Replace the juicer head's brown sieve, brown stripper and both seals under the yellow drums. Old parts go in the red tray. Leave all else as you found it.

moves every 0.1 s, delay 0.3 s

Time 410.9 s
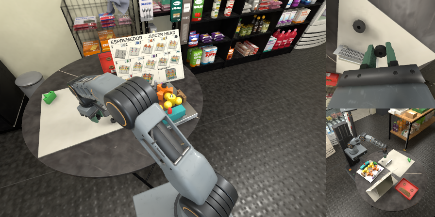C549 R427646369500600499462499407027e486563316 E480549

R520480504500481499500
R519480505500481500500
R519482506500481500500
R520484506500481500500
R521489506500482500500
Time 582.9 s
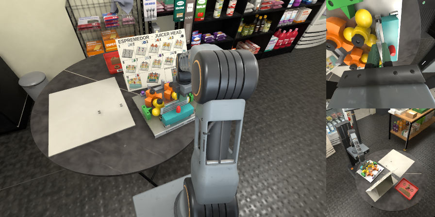C549 R526634387501600500547499412011e530542312 E480549

R500504500
hold
hold
hold
R500500500
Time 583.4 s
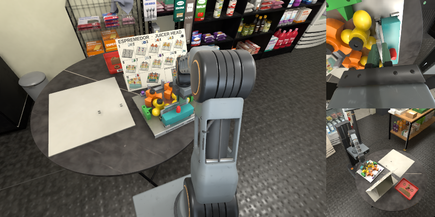C549 R526637387501600500547499412011e530543313 E480549

hold
R500501499500501500500
R500502499
R500502499
R501502500
R501502500
hold
R500501500
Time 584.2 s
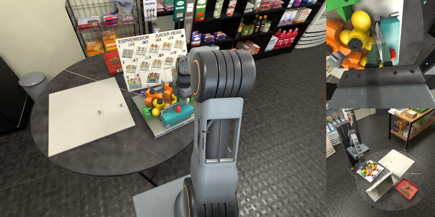C549 R526638387501600500546499411011e530543313 E480549

R500501500
R499502500
R499502499
hold
R500501499
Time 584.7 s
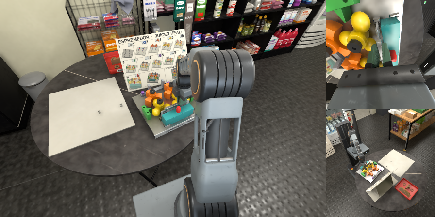C549 R526639387501600500546499411011e530544314 E480549

hold
hold
hold
R500500500
R500501500
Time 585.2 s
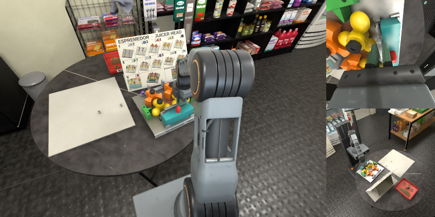C549 R526640386501600500546500411011e530544314 E480549

R500503500
R500503500
R500503500
R500503500
R500503500
R500502500
R500503500
